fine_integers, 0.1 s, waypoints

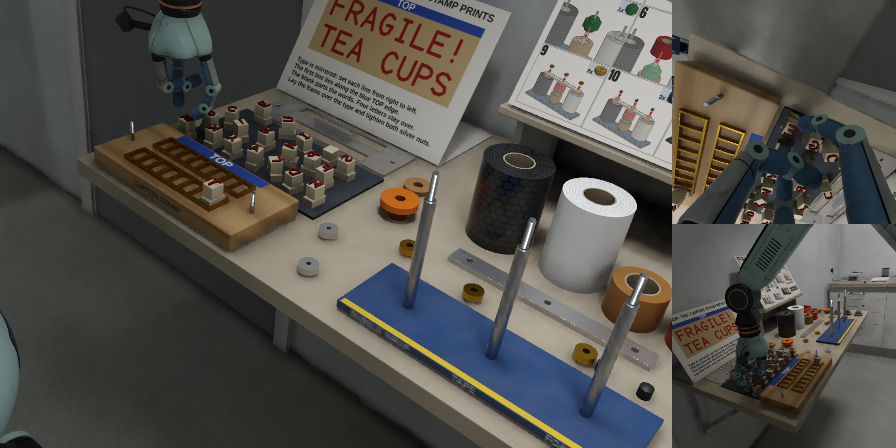R 444 150 61, 0 0 -100, 100 -8 0, 39, tips 0 28 102, 23 13 146, -23 13 147. Base. Camera -232 -695 589, 66 50 -56, 66 -74 11
44416,15027,6138,-23016,-21314,-35,3857,0,2838,10237,2349,1294,14617,-2312,1327,14682,0,0,0

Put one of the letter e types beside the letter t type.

44346,14947,6172,-23072,-21244,-100,3883,0,2836,10234,2333,1277,14614,-2306,1316,14686,-70,28,0
